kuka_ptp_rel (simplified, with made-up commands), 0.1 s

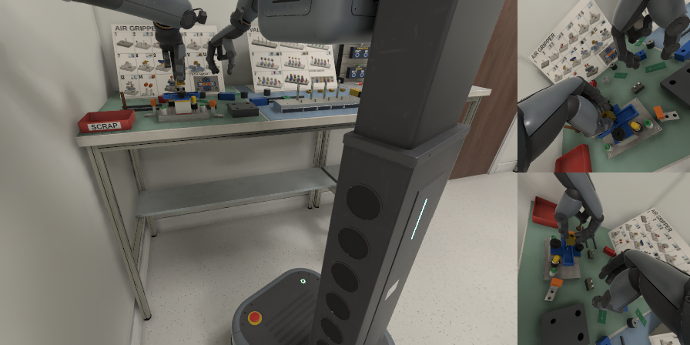R joints 94 60 -98 111 -116 42 -122, 509 -28 987, 0 0 -100, 88 47 0, 36, tips 17 20 124, 26 73 125, 6 73 125, -13 40 66. L joints 49 70 -67 129 39 -58 59, 522 113 976, -1 0 -100, -92 38 1, 13, tips 17 -31 123, 25 -61 124, 6 -60 125, -14 -43 56. Torso joints 710. Base. Camera -278 454 1104, 68 -55 -48, -63 -78 1

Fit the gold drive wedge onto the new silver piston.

R: GRIP(36.6)
L: PTP_REL {A1 0.10, A2 0.21, A3 -0.10, A4 -0.26, A5 0.83, A6 1.14, A7 -1.78}
L: GRIP(0.0)
